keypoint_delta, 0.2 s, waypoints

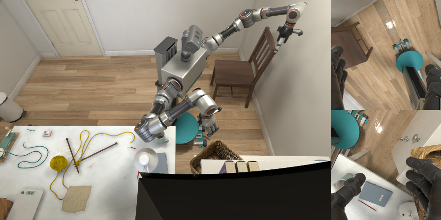R 180 952 560, 11 99 8, 58 0 -82, 66, tips 0 -43 145, 23 40 147, 0 41 146, -23 41 146. L 748 856 1146, 0 100 0, -56 0 -83, 126, tips 0 76 145, 23 -74 147, 0 -74 147, -23 -74 147. Base. Camera 1335, -5 81 59, 100 6 0

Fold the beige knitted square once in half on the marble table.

R498500500498500503503500496t500500500i500500500m500500500r500500500 L498499500500500499500499499 B459474488
